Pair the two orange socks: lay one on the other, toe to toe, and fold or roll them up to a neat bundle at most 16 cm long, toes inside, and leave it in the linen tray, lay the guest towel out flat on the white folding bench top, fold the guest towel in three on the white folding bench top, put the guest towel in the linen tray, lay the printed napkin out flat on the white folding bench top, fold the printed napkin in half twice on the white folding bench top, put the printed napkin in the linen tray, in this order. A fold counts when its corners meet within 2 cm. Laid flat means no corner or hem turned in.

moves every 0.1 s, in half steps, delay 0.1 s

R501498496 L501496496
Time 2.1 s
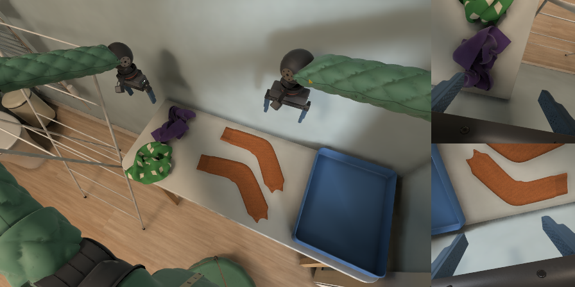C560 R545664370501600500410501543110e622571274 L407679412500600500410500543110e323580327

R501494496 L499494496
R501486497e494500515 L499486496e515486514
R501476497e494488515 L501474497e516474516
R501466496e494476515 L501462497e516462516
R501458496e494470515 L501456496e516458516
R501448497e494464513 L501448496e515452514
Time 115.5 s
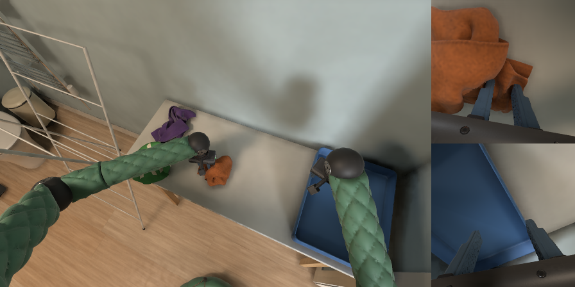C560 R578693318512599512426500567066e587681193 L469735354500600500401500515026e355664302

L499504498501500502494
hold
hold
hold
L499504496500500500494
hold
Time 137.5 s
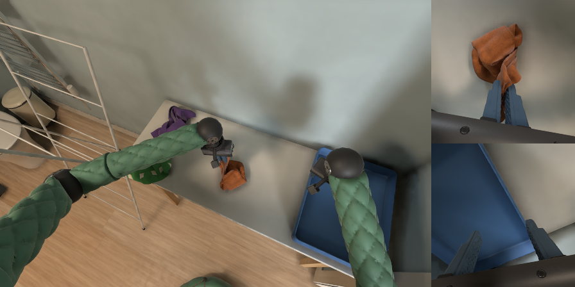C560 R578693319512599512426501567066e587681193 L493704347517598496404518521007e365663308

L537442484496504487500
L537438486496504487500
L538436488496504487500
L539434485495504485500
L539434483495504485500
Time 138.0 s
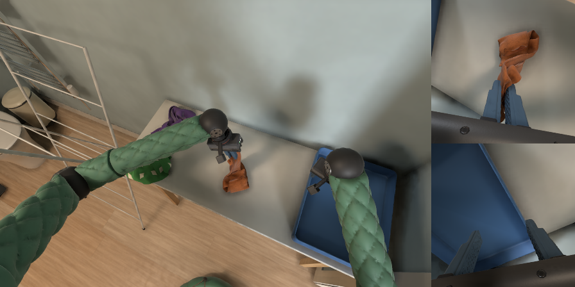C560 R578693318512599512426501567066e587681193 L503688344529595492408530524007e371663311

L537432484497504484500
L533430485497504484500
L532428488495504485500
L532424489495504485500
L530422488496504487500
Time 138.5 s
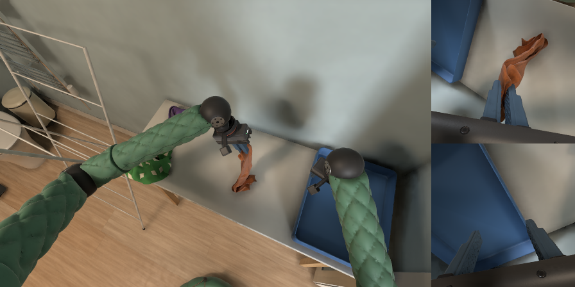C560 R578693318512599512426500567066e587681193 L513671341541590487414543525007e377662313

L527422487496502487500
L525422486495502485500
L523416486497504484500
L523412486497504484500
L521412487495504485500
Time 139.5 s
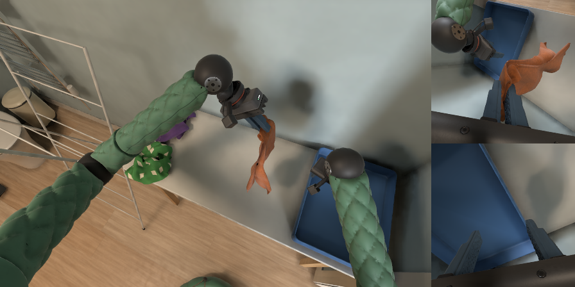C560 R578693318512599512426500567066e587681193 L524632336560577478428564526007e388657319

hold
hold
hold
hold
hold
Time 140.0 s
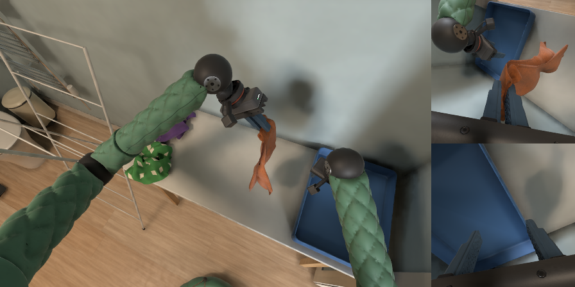C560 R578693318512599512426500567066e587681193 L524632336560577478428564526007e388658319

hold
hold
hold
hold
hold
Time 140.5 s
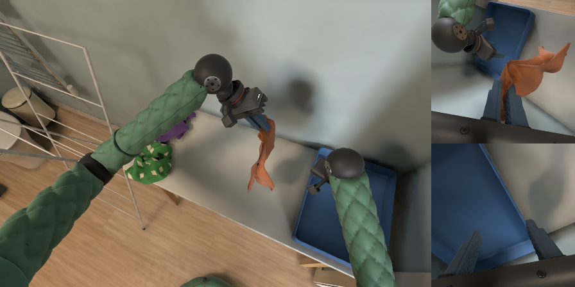C560 R578693318512599512426500567066e587681193 L524632336560577478428564526007e388658319

hold
hold
hold
hold
hold
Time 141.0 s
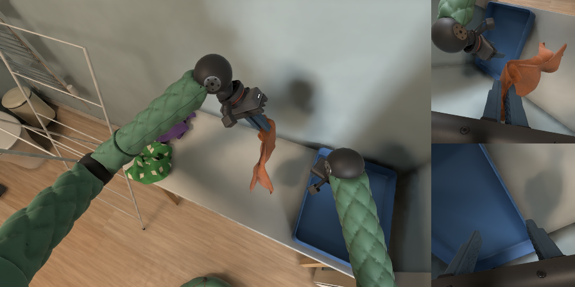C560 R578693318512599512426500567066e587681193 L524632336560577478428564526007e388658319

hold
hold
hold
hold
hold
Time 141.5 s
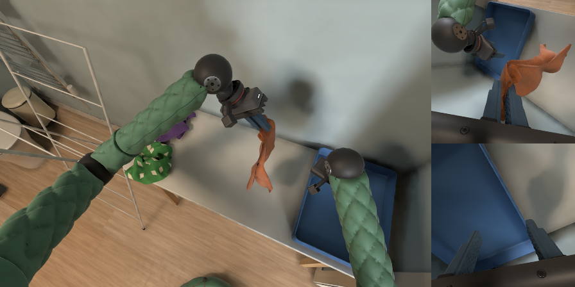C560 R578693318512599512426500567066e587681193 L524632336560577478428564526007e388658319

hold
hold
hold
hold
hold
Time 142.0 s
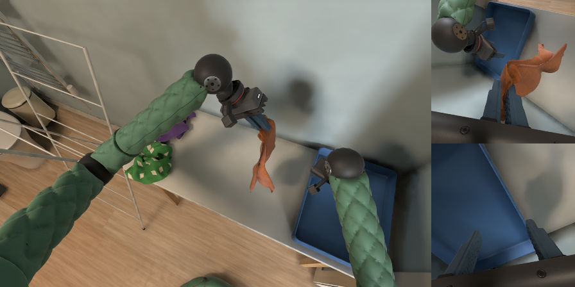C560 R578693318512599512426500567066e587681193 L524632336560577478428564526007e388658319

L499496498e527520485
Le547538470
Le555546463
Le557544462
Le559540462
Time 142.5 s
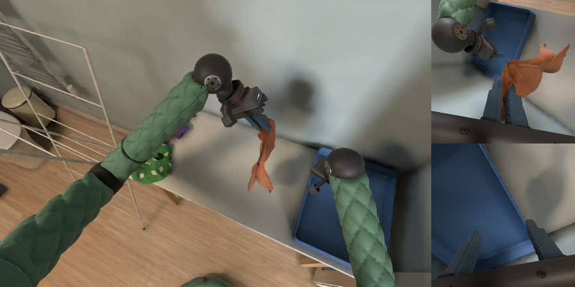C560 R578693318512599512426500567066e587681193 L524632337560577478428564526007e398667312

Le552532466
hold
hold
hold
hold
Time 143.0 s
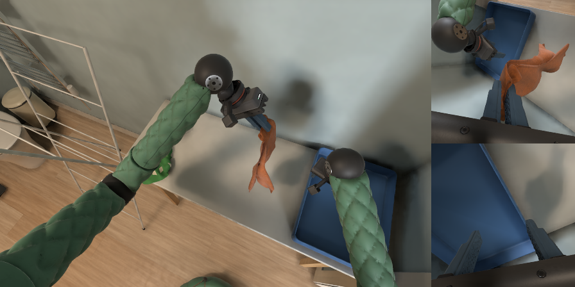C560 R578693318512599512426500567066e587680192 L524632336560577478428564526007e404671307

hold
L515510499500504500500
L530522501500506500500
L532528500500506500500
L518526503502506499500
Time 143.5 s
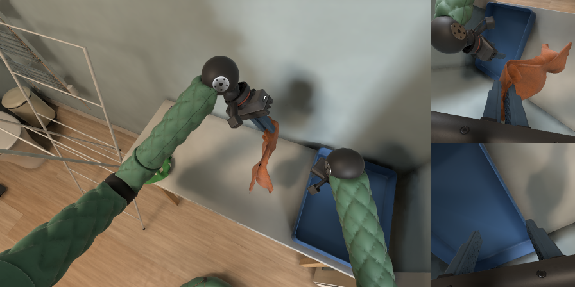C560 R578693318512599512426500567066e587680193 L529637337559577476428564528007e406671307

L502528508
L491530511501504502500
L480528515501504504500
L471528520e485502499
L464528520501504502500
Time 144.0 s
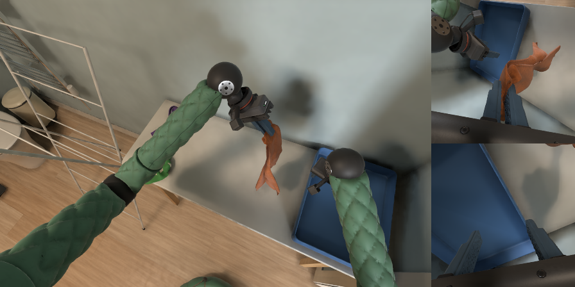C560 R578693318512599512426500567066e587680192 L527645341557578475428562532007e403672306

L461532521501504504500
L462532519503504503500
L461534517
L460534519501502504500
L461534521502500506500
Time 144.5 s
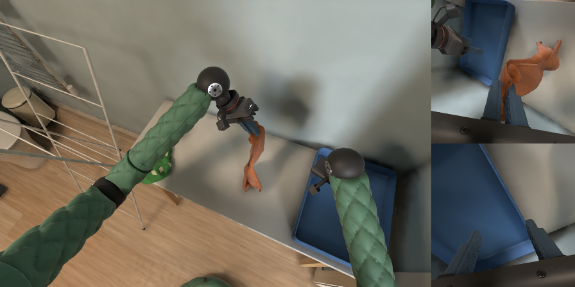C560 R578693318512599512426500567066e587681193 L517654346554580474428560535007e393673305

L463536521504500505500
L463538521503500503500
L464538520501500504500
L464542518502500506500
L462544519504500505500
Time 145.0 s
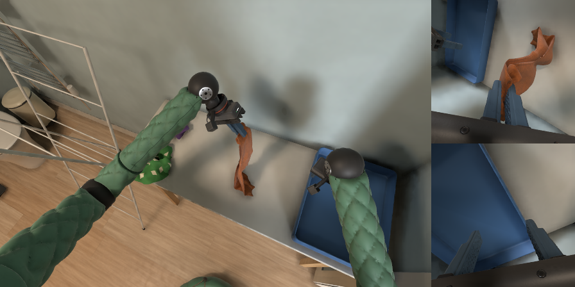C560 R578693318512599512426500567066e587681193 L508666352550583476425556536007e384673303

L463542521503500503500
L461542521501500504500
L460544519502500506500
L458542520504500505500
L457542523504500505500
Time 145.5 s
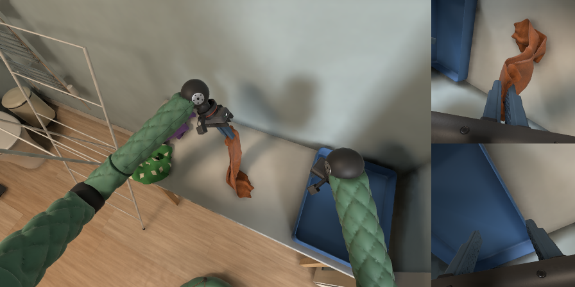C560 R578693318512599512426500567066e587681193 L497678358547585478423552537007e375673300

L459544522504500505500
L462546519
L460544519501500504500
L460540519502500506500e490502495
L460540519504500505500
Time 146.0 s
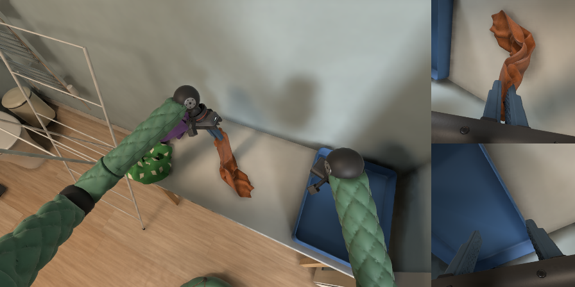C560 R578693318512599512426501567066e587681193 L486690364543588479421548538007e368673298

L462542519504500505500
L458542520
L458542518501500504500
L458542518504500505500
L458544520504500505500
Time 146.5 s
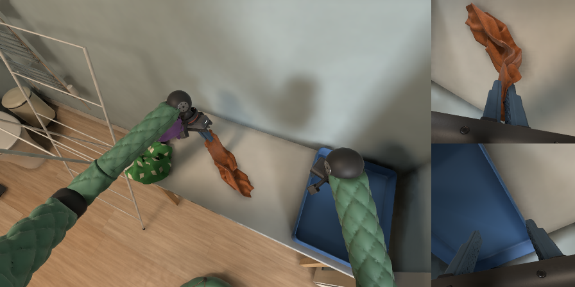C560 R578693318512599512426501567066e587681193 L475702370540590481419544539007e362673295

L459542518502500506500
L461540515
L463538514503500503500
L463536514504500505500
L465534514504500505500
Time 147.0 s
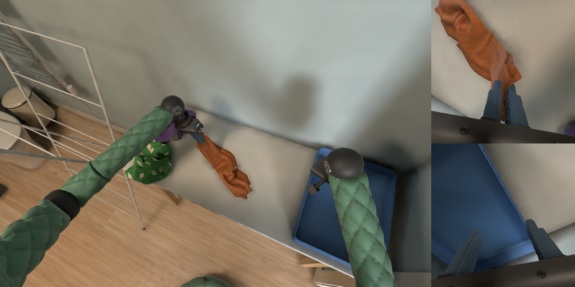C560 R578693319512599512426501567066e587681193 L465714375536591483418540540007e357672294

L465532514
L470532512501500504500
L474532511502500506500
L478530509504500505500
L478526509504500505500
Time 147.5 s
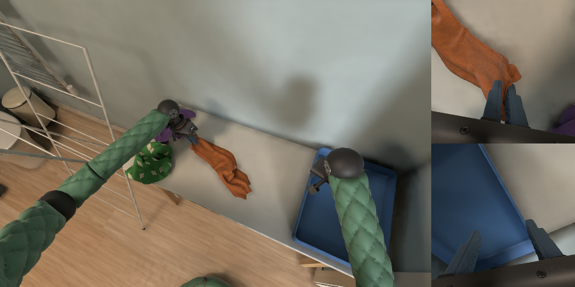C560 R578693319512599512426501567066e587681193 L457723379533593484416537540007e354671293

L476526510
L478524509501500504500
L487514504503500503500
L496502501
hold
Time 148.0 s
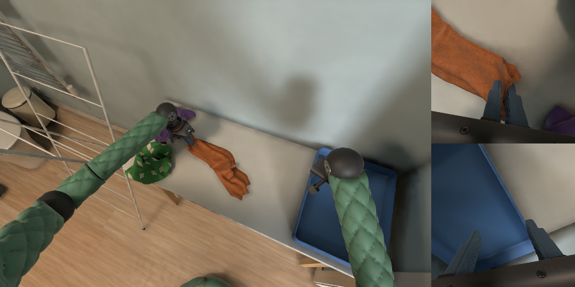C560 R578693319512599512426501567066e587681193 L453729381531594486415534541007e354671293

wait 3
L501496497
hold
hold
R485498501504486499504 L501494496497500497500
R470500506508474499500 L501492496496500493500
R465500509510468499500 L498492494498500492500
R463500510512468498500 L498494494498500492500
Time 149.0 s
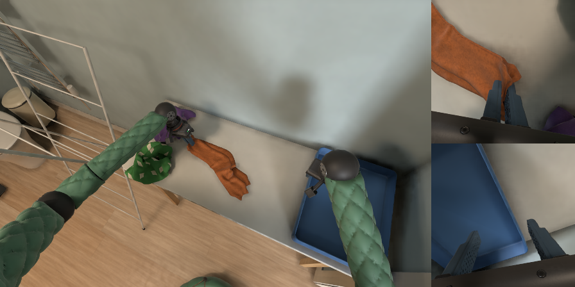C560 R572694320510598518416499555070e588680191 L453728381534592484417538540007e353672292

R459502509512468498500 L498494494496500493500
R459504509510468499500 L500494494496500493500
R457504510510466499500 L501494496498500492500
R456506508510466499505 L501494497497500490500
R460506507510468499500 L499492496495500491500
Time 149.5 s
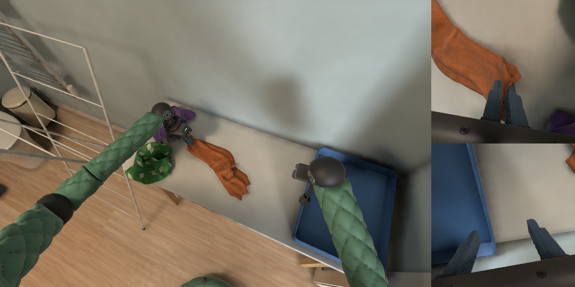C560 R561695323505595530404496526070e589680189 L452727380541589481420545539007e353672290

R461506504510468499503 L498492494496500493500
R457508504512466498500 L499494496498500492500
R455512504512468498500 L501494496497500490500
R451514505510468499500 L503494495495500491500
R449516506510468499500 L501494496496500493500
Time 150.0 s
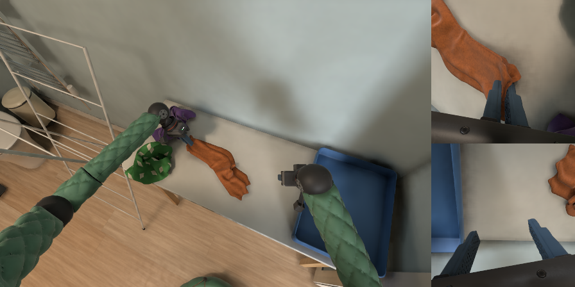C560 R549699325496592539400497496073e590680187 L452727380548585477423553536007e353673289

R449514506510468499500 L501494496498500492500
R449512506510466499503 L501494496498500492500
R447510507511466501500 L503496495497500490500
R447516505511468501500 L503496497497500490500
R442524504514470504500
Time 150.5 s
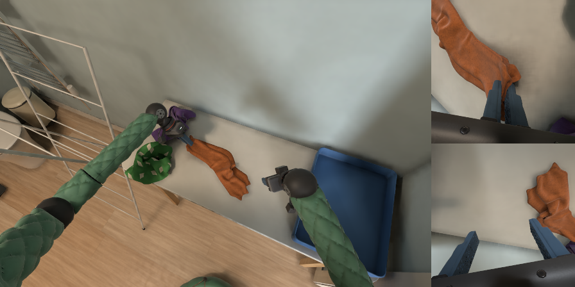C560 R535703327484588544406500466076e590680188 L452726379554580474428560535007e353675288

R434534505515470508500
R426544505514470510500
R422550507514470510500
R425558503514470510500
R435556500516472510500
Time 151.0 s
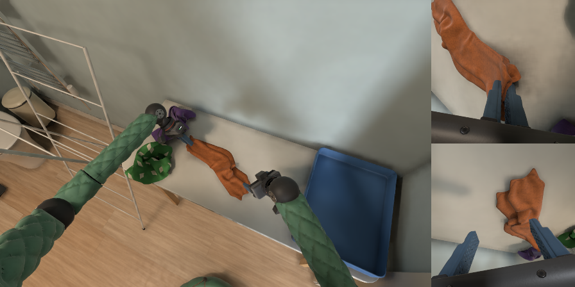C560 R516716329465580548419499442076e584684187 L452726379555580474428560535007e353675288

R451550499516472510500
R466544499514472510500
R485536499509482508500
R495530497
R499526496
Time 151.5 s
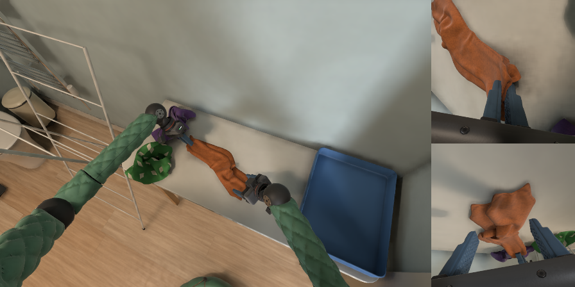C560 R508728330451573547431500428076e583685187 L453726379554580474428560535007e353675288

R499526496
R499522496
R499520496
R501516496
R501510497
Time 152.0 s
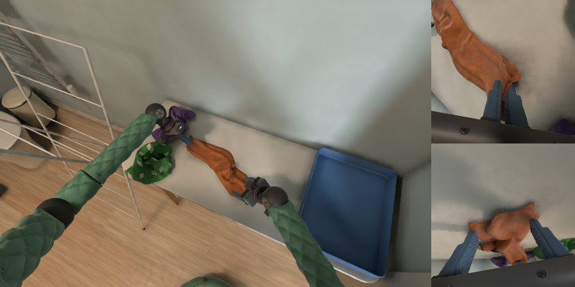C560 R507734329451573547431500428076e581686186 L452726379555580474428560535007e353675288

hold
R501502497
hold
hold
R501502497499500498494
R501500497
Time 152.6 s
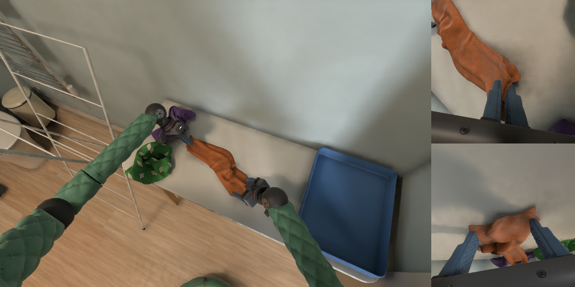C560 R507735330451573548431501428076e581686186 L452726379555580474428560535007e353675288

hold
hold
R501500497500500500493
hold
hold
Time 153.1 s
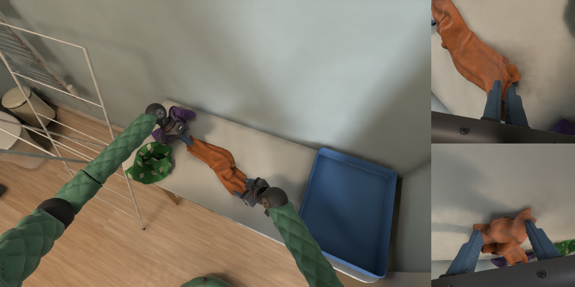C560 R507735330451573548431501428063e581686186 L452726379555580474428560535007e353675288

R500502500500500500494
hold
hold
R502502499499500498494
hold
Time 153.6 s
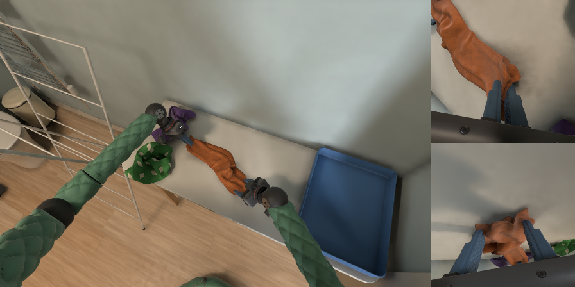C560 R507735330451573548431501428051e581686187 L452726379555580474428560535007e353675288

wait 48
R500502500500500500490
R502502499500500500490
R501502497500500500490
hold
hold
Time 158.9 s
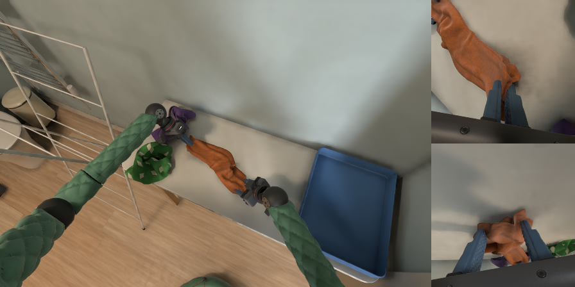C560 R507735330451573548431501428051e581686187 L452726379555580474428560535007e353675288

hold
R501502497497500499503
hold
R499502498500502500500
R499502496500502500490
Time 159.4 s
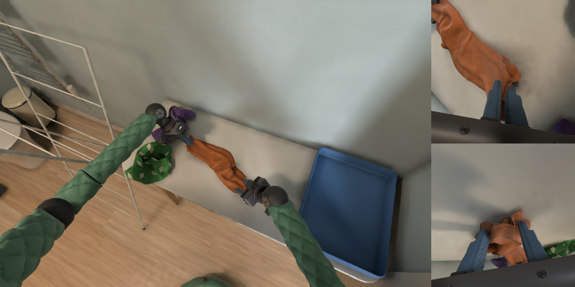C560 R507735330451573548431501428044e581686187 L452726379555580474428560535007e353675288

R499502496500500500490
R499502498500500500490
hold
R501502497498500501503
R501502497499500498496
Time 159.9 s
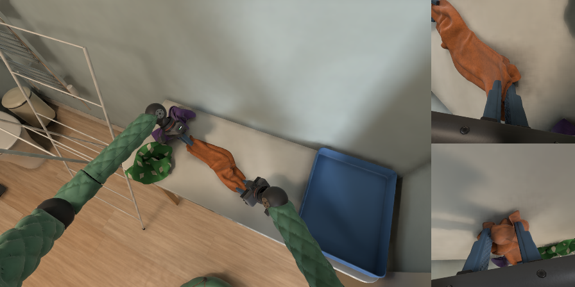C560 R507735330451573548431500428037e581686187 L452726379555580474428560535007e353675288

R501502497499500498500
hold
hold
R499502498500500500492
hold
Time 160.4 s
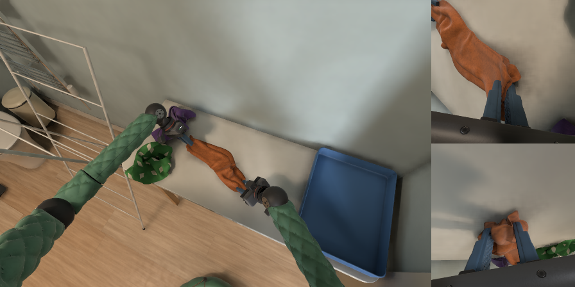C560 R507735330451573548431501428023e581686187 L452726379555580474428560535007e353675288

hold
R501502497498500501494
hold
hold
hold
R501502497499500498494
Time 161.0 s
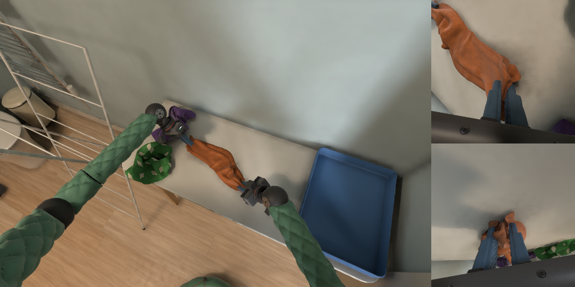C560 R507735330451573548431500428017e581686187 L452726379555580474428560535007e353675288

hold
R499502498500500500500
hold
R501502496500500500496
R501504496
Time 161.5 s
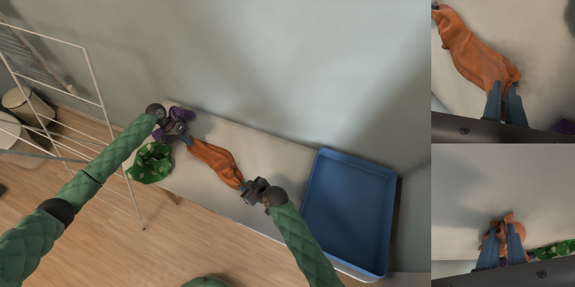C560 R508735331451573548431501428008e581686187 L452726379555580474428560535007e353675288

hold
hold
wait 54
R503500489497508499500
R503496482497516499500
R503492478500520500500
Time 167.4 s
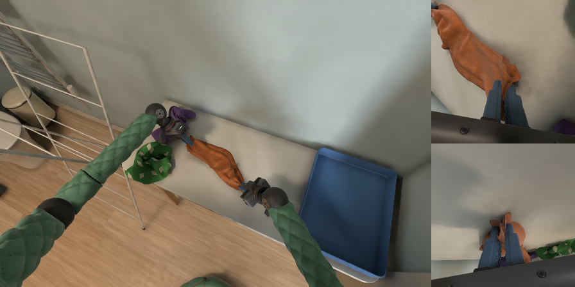C560 R508734329454573550427500432008e580687184 L453726379555580474428560535007e353675288

R503490476500522500500
R501490479500520500500
R500490481500520500500
R503490482500520500500
R502492480500518500500
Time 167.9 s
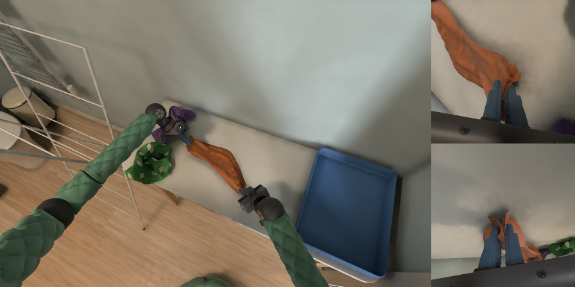C560 R508732324464573558415500447007e574691175 L452726379555580474428560535007e353675288

R502494487502512499500
hold
hold
hold
R501498497
hold
